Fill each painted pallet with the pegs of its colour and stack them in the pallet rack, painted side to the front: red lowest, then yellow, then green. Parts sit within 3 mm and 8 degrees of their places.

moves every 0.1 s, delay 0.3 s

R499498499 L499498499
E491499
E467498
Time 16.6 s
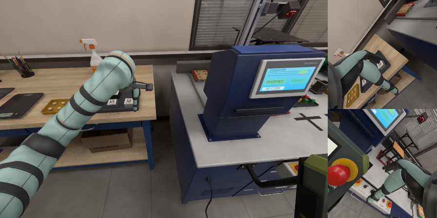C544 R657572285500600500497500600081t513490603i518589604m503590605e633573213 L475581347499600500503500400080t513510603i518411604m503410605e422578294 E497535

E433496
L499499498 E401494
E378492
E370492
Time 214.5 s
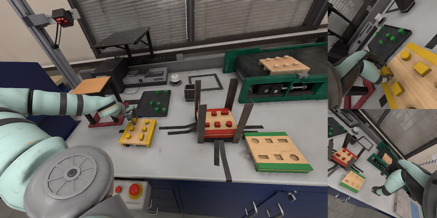C541 R580519283500600500526500596026t513513604i513566605m505536562e604517207 L446612362501600500481500402023t513478604i520442605m505442605e395526298 E546533

hold
hold
Lt500494499i500503499m500503499
Lt501500500i500501500m500501500
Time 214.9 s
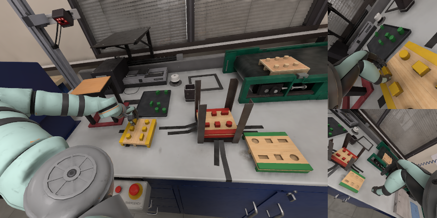C541 R580519283500600500526500596026t513513604i513566605m505536562e604517207 L447613362501600500480500402023t512478604i520442605m506442605e396526299 E546533

Lt500501500i500499500m500499500
Lt500501500i500498500m500498500
Lt500502500i500497500m500497500
Lt500502500i500497500m500497500
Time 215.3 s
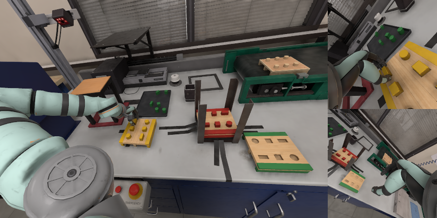C541 R580519283500600500526500596026t513513604i513566605m505536562e604517207 L447613362501600500480500402025t512480604i520442605m506442605e396526299 E546533

Lt500507500i500493500m500494500
hold
Lt501505500
Li500499500
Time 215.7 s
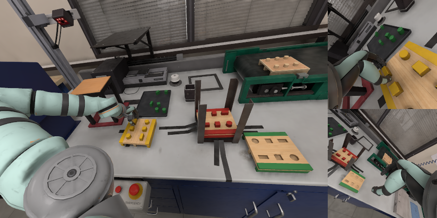C541 R580519283500600500526500596026t513513604i513566605m505536562e604517207 L447613362501600500480500402031t512482604i520438605m506438605e396526299 E546533

hold
hold
L499494499
L499486499
L500478498
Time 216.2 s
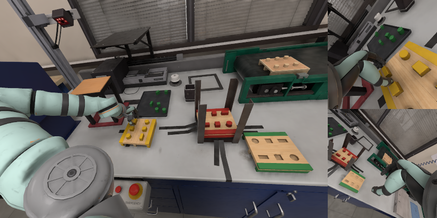C541 R580519283500600500526500596026t513513604i513566605m505536562e604517207 L447613362501600500480500402041t513487604i520433605m506434605e396526299 E546533

L500471498e496495488
L500471499e497496489
L500477499e499496492
L500485498
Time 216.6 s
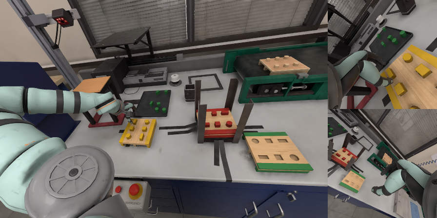C541 R580519283500600500526500596026t513513604i513566605m505536562e604517207 L446606362501600500481500402041t513488604i520433605m506434605e395524296 E546533

hold
L500497499
hold
hold
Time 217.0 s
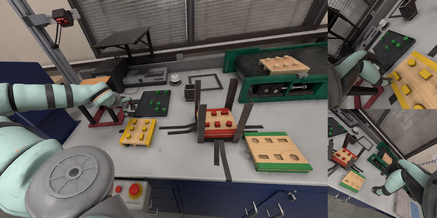C541 R580519283500600500526500596026t513513604i513566605m505536562e604517207 L447598362501600500480500402041t513488604i520433605m506434605e394522292 E546533

B501497500
B503489499
B505477499
B508466500
B511456500
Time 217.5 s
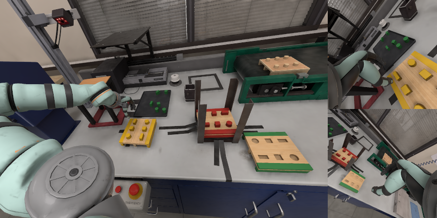C542 R580519283500600499526500596026t513513604i513566605m505536562e605517207 L447598362501600500481500402041t513488604i520433605m506434605e394522291 E546533

B513448499
B514442499
B515440499
B515440499
